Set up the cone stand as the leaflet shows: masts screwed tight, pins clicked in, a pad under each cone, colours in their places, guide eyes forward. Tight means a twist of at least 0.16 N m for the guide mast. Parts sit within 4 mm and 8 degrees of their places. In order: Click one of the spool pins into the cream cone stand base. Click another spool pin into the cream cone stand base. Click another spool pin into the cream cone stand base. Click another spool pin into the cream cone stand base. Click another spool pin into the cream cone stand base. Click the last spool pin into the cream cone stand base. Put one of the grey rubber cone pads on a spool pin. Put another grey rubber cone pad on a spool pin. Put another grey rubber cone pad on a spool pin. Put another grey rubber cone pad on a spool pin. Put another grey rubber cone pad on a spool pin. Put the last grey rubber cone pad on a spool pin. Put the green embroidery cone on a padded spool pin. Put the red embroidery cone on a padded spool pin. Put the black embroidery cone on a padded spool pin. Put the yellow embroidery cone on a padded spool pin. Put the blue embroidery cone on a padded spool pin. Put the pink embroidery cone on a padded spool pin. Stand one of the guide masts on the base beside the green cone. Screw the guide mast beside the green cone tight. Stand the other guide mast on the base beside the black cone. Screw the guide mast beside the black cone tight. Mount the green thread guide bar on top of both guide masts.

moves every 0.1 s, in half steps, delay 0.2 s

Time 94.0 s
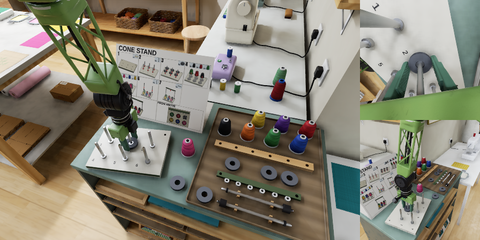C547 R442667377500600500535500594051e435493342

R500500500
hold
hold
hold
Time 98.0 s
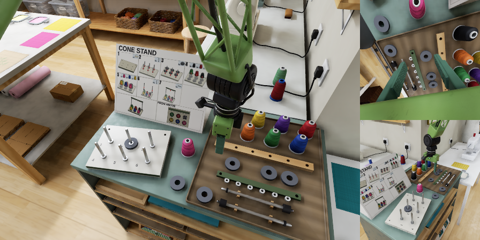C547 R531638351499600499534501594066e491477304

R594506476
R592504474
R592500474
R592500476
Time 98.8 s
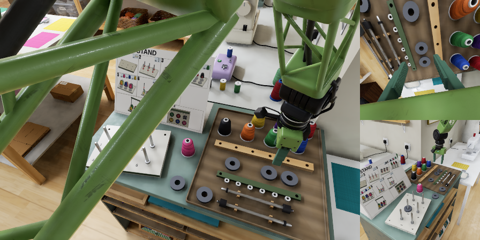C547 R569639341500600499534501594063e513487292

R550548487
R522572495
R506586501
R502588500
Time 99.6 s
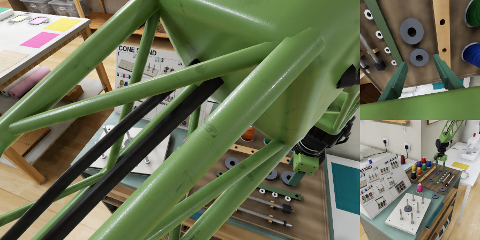C547 R580666338500600499534501594063e526510294

R500516500
hold
hold
hold
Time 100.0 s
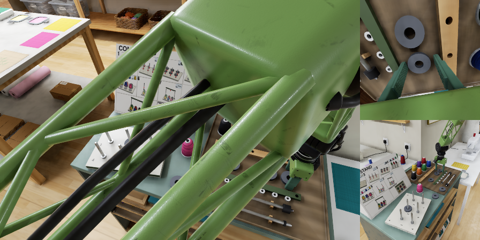C547 R580670338500600499534501594063e527513295

hold
R500502498500500500496
R498504498500500500477
hold
R500500500
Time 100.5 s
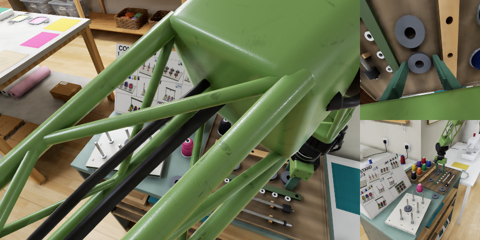C547 R580670338500600499534501594052e527513295

hold
hold
hold
R500488500
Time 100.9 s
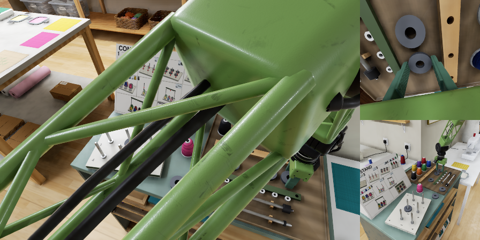C547 R580670338500600499534501594051e527513295

R500474502
R498460500
R498450498
R500436498
R502422500
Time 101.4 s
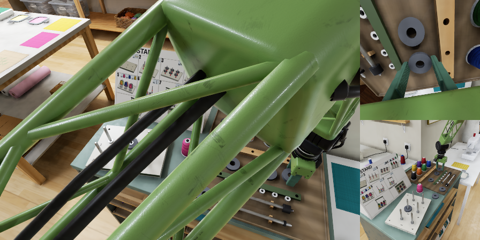C547 R580663337500600499534500594051e525507293

R500416500
R498414502
R487420503
R470434505
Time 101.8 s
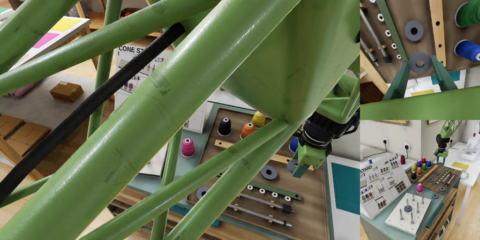C547 R580648337500600500534500594051e521495290

R444462510
R423484513
R412498515
R411496514
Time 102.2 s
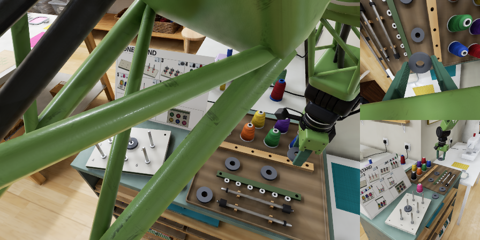C547 R569636339500600500534500594051e512484290

R407496514
R405498513
R405498513
R407498514
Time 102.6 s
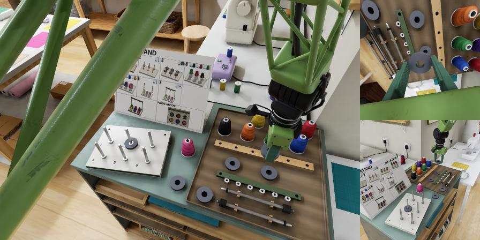C547 R552635342500600500534500594051e502478295

R409498514
R411498514
R411498512
R411496512
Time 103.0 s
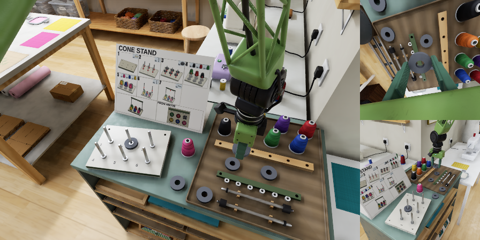C547 R529635345500600500534500594051e491472300

R409496514
R407498514
R407500512
R407500512
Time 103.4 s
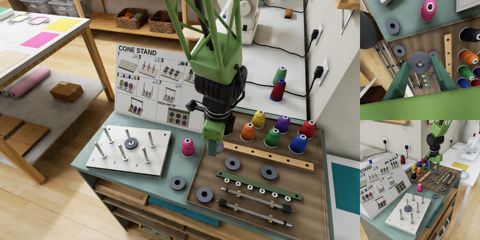C547 R510634348500600500534500594051e480468304

R407496512
R407496514
R409498514
R407500514
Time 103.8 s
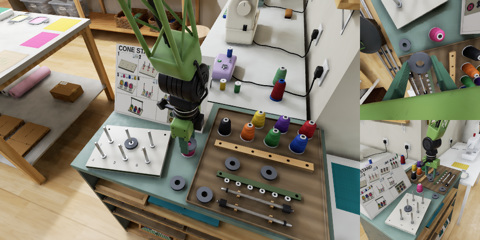C547 R493634350500600500534500594051e467465309

R407500514
R409500514
R417508514
R430522511
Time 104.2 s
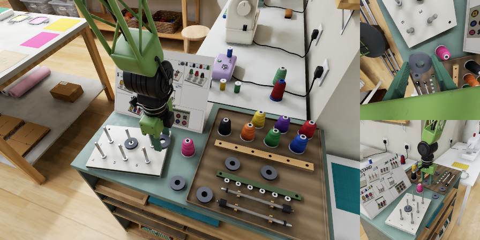C547 R470634354500600500534500594051e454463314

R457548509
R482572506
R497584505
R498582502
